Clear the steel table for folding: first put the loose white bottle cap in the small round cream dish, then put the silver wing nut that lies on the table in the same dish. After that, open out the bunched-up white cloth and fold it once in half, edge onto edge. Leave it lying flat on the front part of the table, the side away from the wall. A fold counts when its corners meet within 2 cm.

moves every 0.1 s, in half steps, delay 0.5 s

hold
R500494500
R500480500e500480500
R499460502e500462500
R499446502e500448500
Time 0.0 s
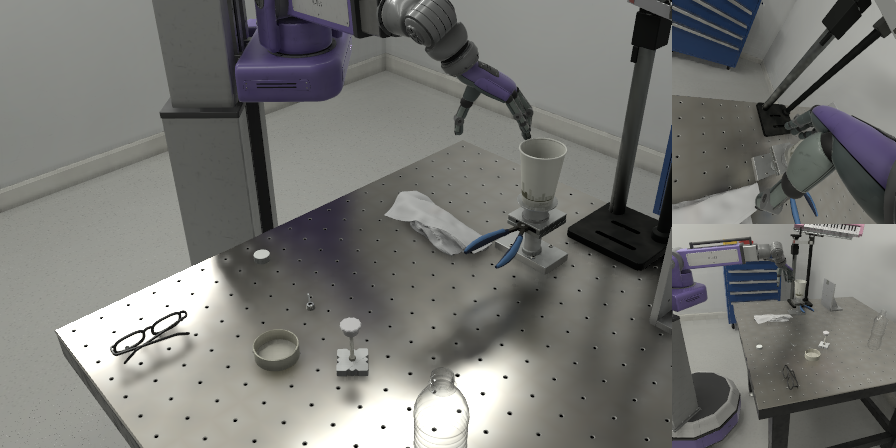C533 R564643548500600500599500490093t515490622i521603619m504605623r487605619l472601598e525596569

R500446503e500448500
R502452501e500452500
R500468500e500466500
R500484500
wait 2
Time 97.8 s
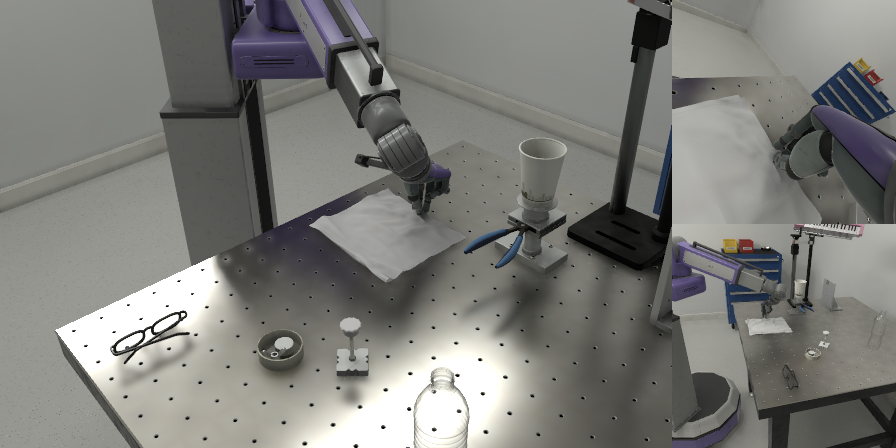C533 R535692562503600506548493588000t515543622i524559622m506552623r491531578l482532570e515635555

R500498500i500496499
hold
Ri500496499
Rt500508496i499497499m499494497r500500499
Rt502523489i497490496m498486493r500499496l501500498
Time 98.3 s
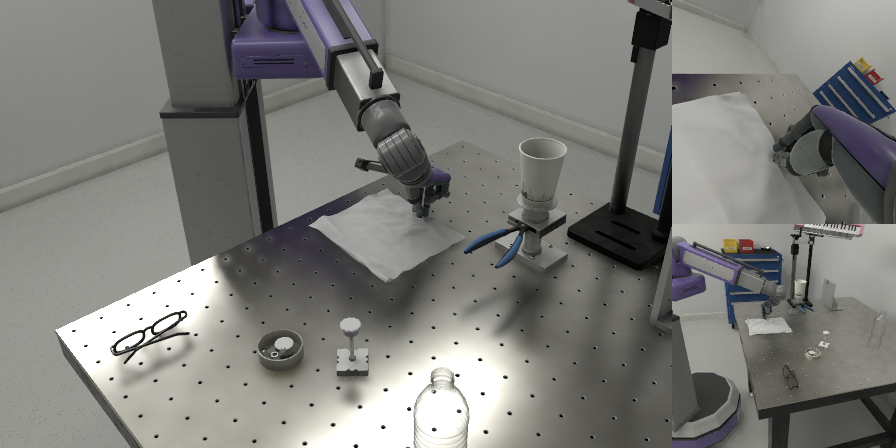C533 R535693562503600506548493588000t516544623i524554621m506551624r491531578l482532570e515637555

R500500503t505537476i494483492m497479487l501499496
R500502503t508545465i493478488m496474482r500499496l502499496
R500504503t507543466r500499496l502500496
R500506500r500499496l502500496
R500506500r500499496l501499496
Rr500499496l501499496
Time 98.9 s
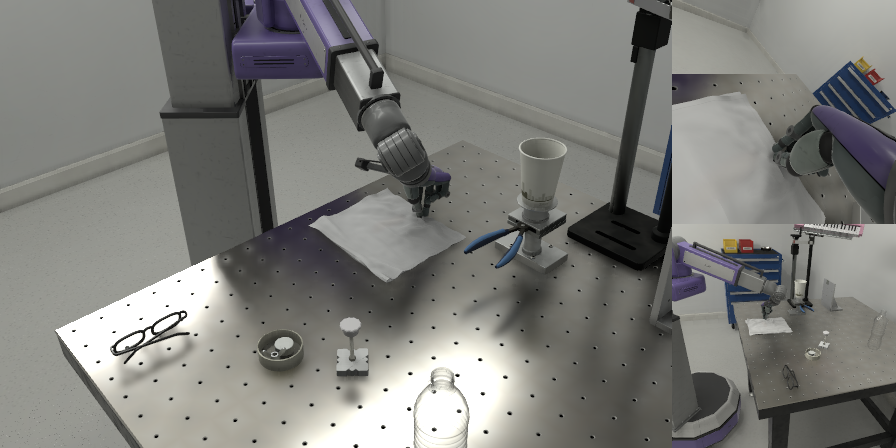C533 R535693562503600506548493588000t516545623i524552620m506550624r491531578l482532570e515636555

Rr500499496l500499496
Rr500499496
Rr500499496l500500498
R500500500r500500496l500501498
R500488500r500500496
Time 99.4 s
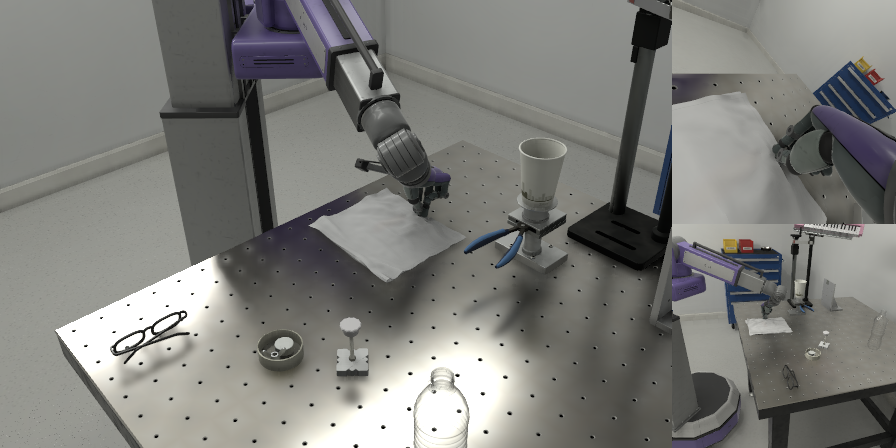C533 R535694562503600506548493588000t516549621i524551620m506547622r492530572l484531563e515637555

R501472498
R498458499499504502500t506535474i494482491m497482487r499500500l500500502
R497452497499512502500t503520489i497490496m499491494r500500504l500500506
R491456498497522503500t500499499i499500500m500503499r500502510l500501508
R487462497496530505500t499495501i499499500m501505501r500502507l500501508
R484466497493534505500t499495500i499501500m501505501r500501505
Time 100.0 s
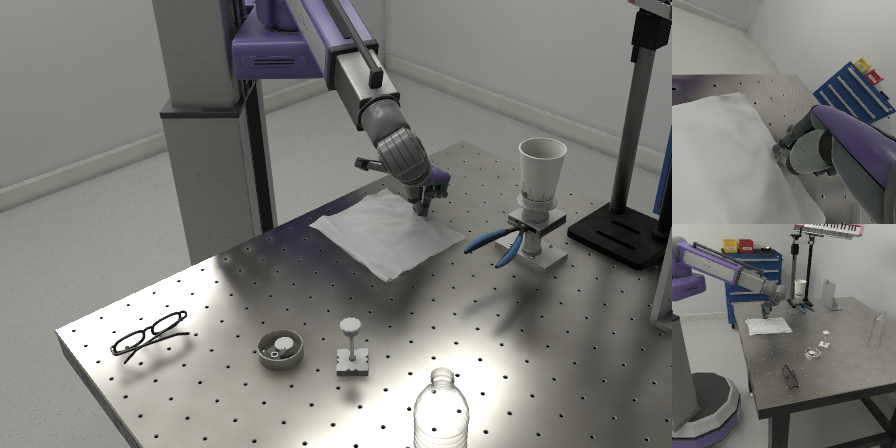C533 R535693562503600506548493588000t516549621i524551620m506547622r492529566l483531557e515636555

R486468498495536503500t499498500r500501503l500501505
R488472498495530503500t499495500i500503501m500506501r500501503l500500505
R491480498496522502500t499491500i500506501m500510501
R496488499499512502500t499489501i500508502m500512501l500501502
R497496500499506502500l500501501
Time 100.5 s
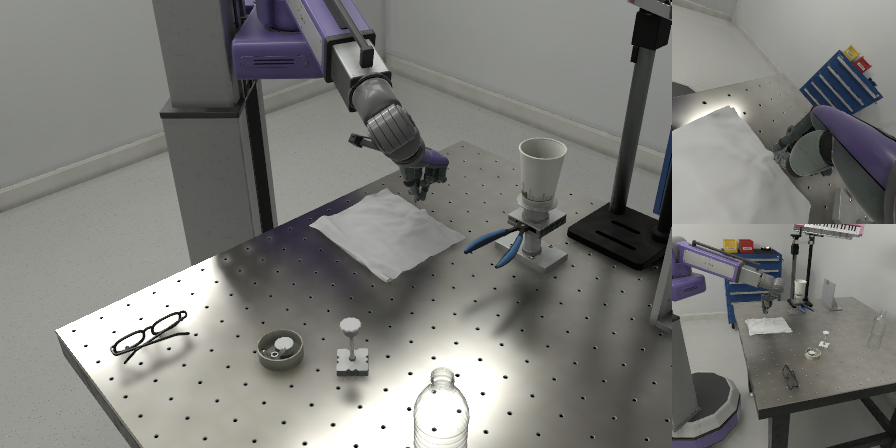C533 R533683561502600503560496580000t516545622i524552620m506549622r492530574l483532565e512627558

R500498500t500497500m500503500
Rt500499500l500500501
hold
R498500506501498498500t500501500i500499500
R487506518504494495500t500506498i499497499m500498499l501500500
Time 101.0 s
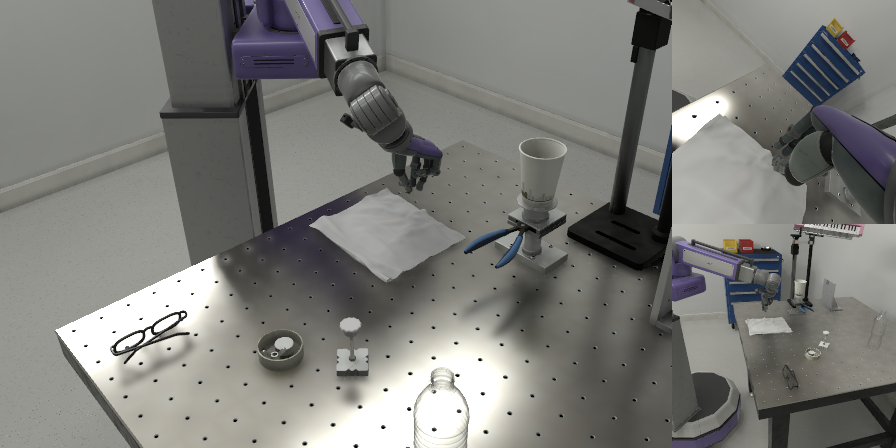C533 R531678561500600500574500567006t515537622i524558622m506558623r492531578l482532570e506621563

R475512533508486494500t500502500m500498500l500500501
R462518549512478489500t500502500i500499500m500499500
R456522559516474487500t501512495i499494498m500494497r500499497l500500498
R453524562516474487500t500500501i500504501m500499500r499500500l500501500
R458526559515474489500t500501501i500501500m500497501
R472528549512478492500
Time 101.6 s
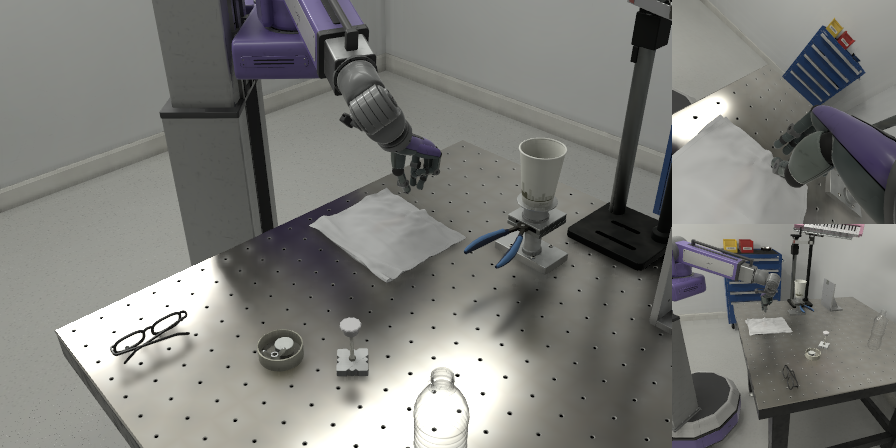C533 R530678561500600500574500567011t515535622i524561623m506561623r492531578l482532570e505622563

R485532537509484495500t500502501m500497501l501500501
R494534529505488497500t500503500m500495500
R498528522504490498500t500503500i500501500
R500516513
hold
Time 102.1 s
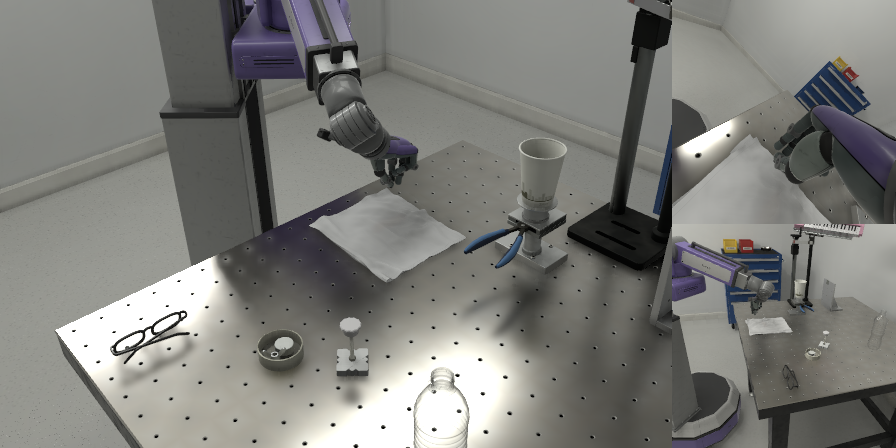C533 R520683575509599512559485579003t515540621i523560622m506557622r491531578l481533570e497629568

hold
Rt501513494i499498500m499492496r500499498l501500499
Rt504529483i498489497m498484491r501499496l501499497
R499500504t507538472i497482493m498478486l502499496
R501502508t504526482i498487495m498484490r500499496l502499496
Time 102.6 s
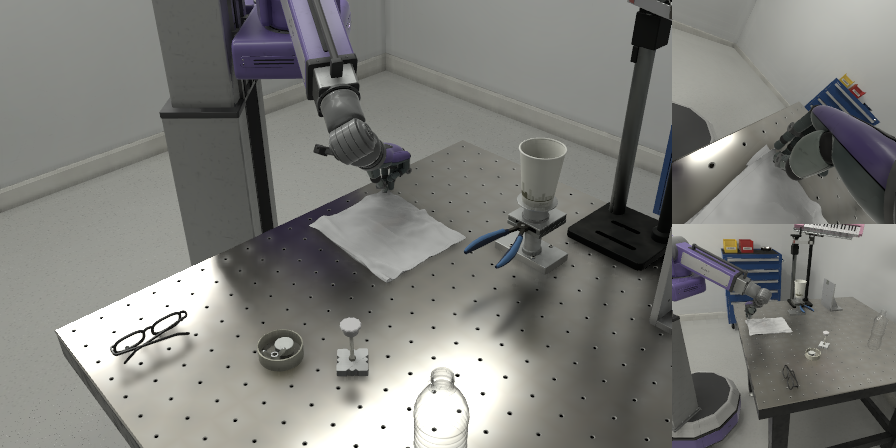C533 R518690582511598518550479584000t515542622i523560622m506553623r491531578l482532570e497637570

R501506511t502514491i499491497m499495497r500499496l502500496
R503506513t501505497i500496499m500503502r500499496l501499496
R501506508t499497501i501501501m500507504r500499496l501499496
R501508506t498492503i501503501m500508505r500499496l501499496
R502512501m500507504r500499496
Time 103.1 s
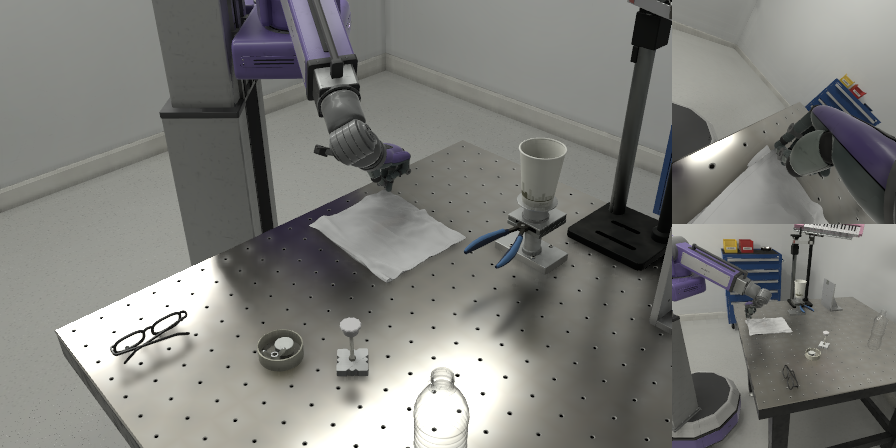C533 R518690582511598518550479584000t517553618i523559622m505543619r492531576l482531568e497637570

R502512501l500501499
R500512500r500501498l500501502
R500512500t499503498i499496499m500501500r500501500l500501504
R500510500t501519488i498486496m499492495
Rt505532476i496478492m498485489r500500498l500500501
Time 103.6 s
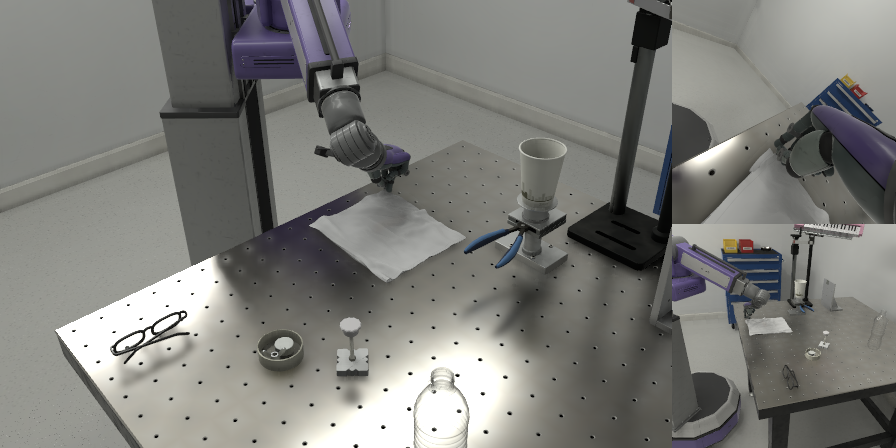C533 R519692585511598518550479584000t517552618i524562623m505543619r492529570l484530561e497638572

Rt505531476i496479492m498485490r500499496l500500498
Rt505529478m498489492l501500497
Rr500499496l501500497
Rr500500496
R502502501i502477491l500500499
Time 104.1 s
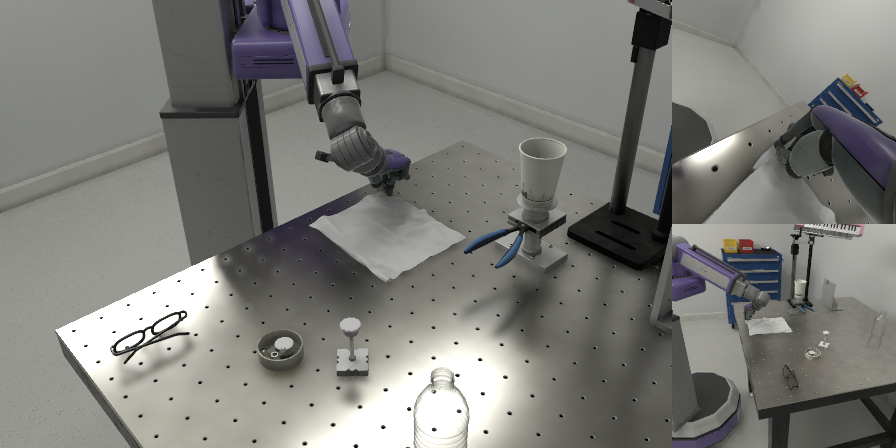C533 R519695585511598518550479584000t517553617i524560622m506543618r492530570l483531562e497640572

R502504501
Rm499491494r499500498
R500504500i496480492l501500500
hold
hold
Ri501477491
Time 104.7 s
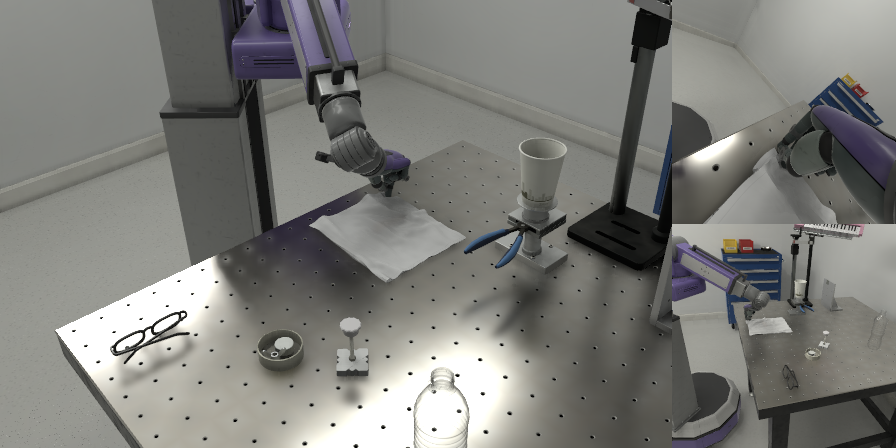C533 R519695585511598518550479584000t515555616i519561622m505539616r492529565l483531557e497641572

R501488498i502476491
R501470496
R499454486t506523482i499478492m499495496r500501500l500500502
R496446471497504503500t502507495i497487497m500504502r500501505
R494444445493512505500t500487504i500496499m501516506r499503508l500500507
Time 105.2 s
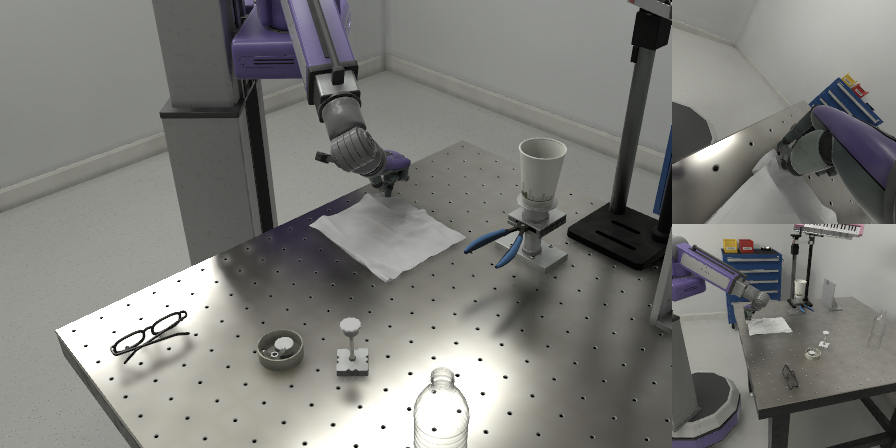C533 R519695585511598518550479584000t514557616i518562622m505537615r492528564l483531557e497641572

R491444420492520506500t500476506i502500500m501520506r499502510l500501508
R488446402491524508500t499481506i501499500m500519507r500501504l500501507
R485448396489526509500t498481505i500503501m500518505r500501503
R486454408488522508500t498492502i501501500m500508502r500501503l500501502
R489464429489518507500t500493501i500504501m501506501l500501502
